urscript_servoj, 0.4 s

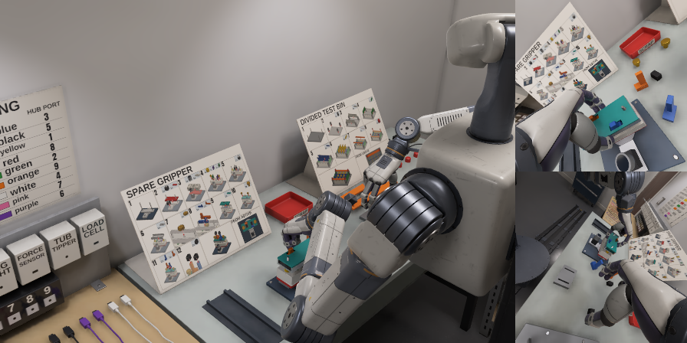R joints 60 73 -84 105 111 -51 -66, 433 -283 158, 0 0 -100, 13 99 0, 79, tips 15 -1 124, 23 93 126, 6 94 125, -10 40 66, -21 39 60. L joints 23 12 -54 106 -5 -88 56, 480 6 104, 1 0 -100, -100 -1 -1, 54, tips 15 -11 124, 24 -80 125, 7 -81 126, -10 -43 56, -22 -42 51. Torso joints 817. Base. Camera -325 947 1059, 63 -60 -50, -69 -72 0
servoj([1.0543, 1.2670, -1.4584, 1.8352, 1.9381, -0.8855, -1.1544]) # right
rq_move(45) # right
set_thumb([0.015, -0.001, 0.124]) # right
set_index([0.023, 0.093, 0.126]) # right
set_middle([0.006, 0.094, 0.125]) # right
set_ring([-0.010, 0.040, 0.066]) # right
set_little([-0.021, 0.039, 0.060]) # right
servoj([0.3996, 0.2181, -0.9445, 1.8579, -0.0862, -1.5399, 0.9698]) # left
rq_move(112) # left
set_thumb([0.015, -0.011, 0.124]) # left
set_index([0.024, -0.080, 0.125]) # left
set_middle([0.007, -0.081, 0.126]) # left
set_ring([-0.010, -0.043, 0.056]) # left
set_little([-0.022, -0.042, 0.051]) # left
set_torso([0.817])
set_base([0.000, 0.000, 0.0000])

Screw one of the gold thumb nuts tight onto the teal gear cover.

servoj([1.0726, 0.9991, -1.4979, 1.4636, 1.9360, -0.7890, -1.0809]) # right
rq_move(138) # right
set_thumb([0.015, 0.019, 0.124]) # right
set_index([0.023, 0.075, 0.126]) # right
set_middle([0.006, 0.075, 0.126]) # right
servoj([0.4211, 0.2259, -0.9254, 1.9198, -0.0528, -1.5982, 0.9348]) # left
rq_move(73) # left
set_thumb([0.015, -0.006, 0.124]) # left
set_index([0.024, -0.088, 0.125]) # left
set_middle([0.007, -0.089, 0.126]) # left
set_ring([-0.010, -0.042, 0.060]) # left
set_little([-0.022, -0.041, 0.055]) # left
